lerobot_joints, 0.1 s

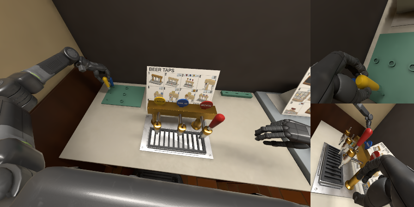R joints 107 114 -111 112 142 -72 -84, 252 -386 222, 14 38 -91, 31 86 40, 26, tips 15 26 124, 24 67 126, 7 68 126, -10 40 66, -21 39 60. L joints 81 54 -85 54 116 -59 -53, 588 418 156, 0 0 -100, -73 68 0, 21, tips 16 -29 124, 24 -64 125, 5 -65 125, -10 -42 56, -21 -41 52. Torso joints 319. Base. Head 7 52. Camera 76 9 622, 60 7 -80, 12 -99 0
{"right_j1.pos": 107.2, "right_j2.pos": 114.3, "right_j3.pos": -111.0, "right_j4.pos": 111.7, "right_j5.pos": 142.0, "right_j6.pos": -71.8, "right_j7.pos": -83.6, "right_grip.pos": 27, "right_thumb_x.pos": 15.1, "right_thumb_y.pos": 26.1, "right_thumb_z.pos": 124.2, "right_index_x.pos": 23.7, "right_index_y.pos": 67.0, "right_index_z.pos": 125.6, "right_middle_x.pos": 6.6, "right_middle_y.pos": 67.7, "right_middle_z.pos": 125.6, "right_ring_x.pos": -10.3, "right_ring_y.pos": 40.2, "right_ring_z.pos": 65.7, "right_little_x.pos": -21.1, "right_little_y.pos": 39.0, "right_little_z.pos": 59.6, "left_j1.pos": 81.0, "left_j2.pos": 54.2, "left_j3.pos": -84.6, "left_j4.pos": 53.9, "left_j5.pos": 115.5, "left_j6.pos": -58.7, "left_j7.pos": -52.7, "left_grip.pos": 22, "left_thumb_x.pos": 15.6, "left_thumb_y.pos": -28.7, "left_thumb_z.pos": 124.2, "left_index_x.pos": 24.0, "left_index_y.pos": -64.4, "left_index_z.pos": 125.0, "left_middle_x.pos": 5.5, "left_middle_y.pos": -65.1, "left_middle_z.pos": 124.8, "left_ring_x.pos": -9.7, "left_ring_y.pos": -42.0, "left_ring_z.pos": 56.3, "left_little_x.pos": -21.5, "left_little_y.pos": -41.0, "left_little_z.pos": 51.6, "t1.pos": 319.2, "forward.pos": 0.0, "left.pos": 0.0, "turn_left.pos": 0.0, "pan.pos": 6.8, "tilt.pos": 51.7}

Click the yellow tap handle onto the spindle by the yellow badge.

{"right_j1.pos": 107.2, "right_j2.pos": 114.3, "right_j3.pos": -110.9, "right_j4.pos": 111.8, "right_j5.pos": 142.0, "right_j6.pos": -71.8, "right_j7.pos": -83.5, "right_grip.pos": 27, "right_thumb_x.pos": 15.0, "right_thumb_y.pos": 25.3, "right_thumb_z.pos": 124.2, "right_index_x.pos": 23.7, "right_index_y.pos": 66.4, "right_index_z.pos": 125.6, "right_middle_x.pos": 6.6, "right_middle_y.pos": 67.8, "right_middle_z.pos": 125.6, "right_ring_x.pos": -10.3, "right_ring_y.pos": 40.1, "right_ring_z.pos": 65.6, "right_little_x.pos": -20.9, "right_little_y.pos": 38.9, "right_little_z.pos": 59.6, "left_j1.pos": 83.5, "left_j2.pos": 56.7, "left_j3.pos": -84.9, "left_j4.pos": 62.9, "left_j5.pos": 112.7, "left_j6.pos": -59.0, "left_j7.pos": -46.5, "left_grip.pos": 7, "left_thumb_x.pos": 17.3, "left_thumb_y.pos": -46.8, "left_thumb_z.pos": 118.5, "left_index_x.pos": 22.6, "left_index_y.pos": -55.9, "left_index_z.pos": 122.5, "left_middle_x.pos": 5.4, "left_middle_y.pos": -55.3, "left_middle_z.pos": 121.0, "left_ring_x.pos": -9.9, "left_ring_y.pos": -41.6, "left_ring_z.pos": 56.7, "left_little_x.pos": -20.9, "left_little_y.pos": -40.7, "left_little_z.pos": 51.8, "t1.pos": 319.1, "forward.pos": 0.0, "left.pos": 0.0, "turn_left.pos": 0.0, "pan.pos": 6.7, "tilt.pos": 51.7}
